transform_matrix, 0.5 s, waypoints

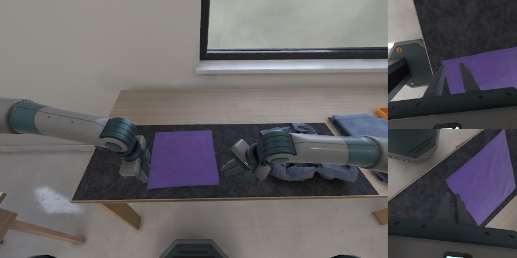R 424 -127 68, 21 34 -92, 63 68 39, 14. L 408 181 72, 6 -3 -100, 100 2 6, 40. Base. Head 0 49. Camera 133 0 649, 66 0 -75, 0 -100 0
right matrix: -0.753 0.626 0.205 0.424 0.654 0.676 0.339 -0.127 0.073 0.389 -0.918 0.068; gripper: 0.014
left matrix: -0.016 0.998 0.065 0.408 0.999 0.018 -0.034 0.181 -0.035 0.064 -0.997 0.072; gripper: 0.040
base: 0.000 0.000 0.000
head: 0.000 0.851

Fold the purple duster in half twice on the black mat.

right matrix: -0.512 0.853 0.100 0.476 0.856 0.498 0.136 -0.112 0.066 0.155 -0.986 0.098
left matrix: -0.017 1.000 -0.002 0.478 0.999 0.017 -0.033 0.189 -0.033 -0.003 -0.999 0.095
